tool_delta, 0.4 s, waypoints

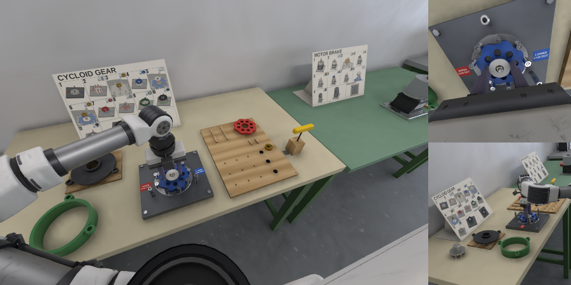R -144 492 336, 0 100 0, 94 0 34, 44. Base. Camera 535, 0 72 70, 100 0 0

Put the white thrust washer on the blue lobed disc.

R500500509500500500515 B500500500
